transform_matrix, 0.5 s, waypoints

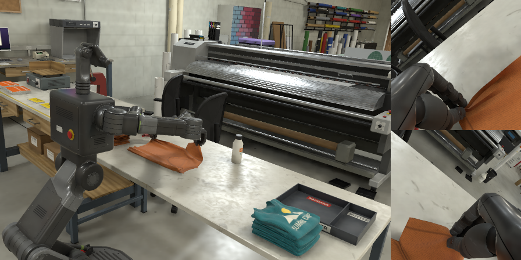R 635 -165 83, 17 0 -99, 99 1 17, 0, tips 13 40 125, 17 54 126, 2 49 126, -12 47 122, -27 49 109. L 577 144 45, 17 0 -99, -99 -1 -17, 0, tips 14 -39 124, 23 -50 126, 5 -51 125, -12 -47 122, -28 -49 109. Base. Camera -809 -1375 778, 72 62 -31, 66 -75 6
right matrix: -0.005 0.986 0.168 0.635 1.000 0.005 0.001 -0.165 0.000 0.168 -0.986 0.083; gripper: 0.000; thumb: 0.013 0.040 0.125; index: 0.017 0.054 0.126; middle: 0.002 0.049 0.126; ring: -0.012 0.047 0.122; little: -0.027 0.049 0.109
left matrix: 0.010 -0.986 0.166 0.577 -1.000 -0.010 0.002 0.144 0.000 -0.166 -0.986 0.045; gripper: 0.000; thumb: 0.014 -0.039 0.124; index: 0.023 -0.050 0.126; middle: 0.005 -0.051 0.125; ring: -0.012 -0.047 0.122; little: -0.028 -0.049 0.109
base: 0.000 0.000 0.000

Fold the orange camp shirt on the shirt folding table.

right matrix: -0.005 0.969 0.246 0.593 1.000 0.005 0.001 -0.167 0.000 0.246 -0.969 0.105; thumb: 0.019 0.071 0.111; index: 0.020 0.035 0.118; middle: 0.005 0.039 0.121
left matrix: 0.009 -0.969 0.245 0.565 -1.000 -0.009 0.002 0.145 0.000 -0.245 -0.970 0.051; thumb: 0.018 -0.067 0.111; index: 0.019 -0.033 0.118; middle: 0.005 -0.042 0.121
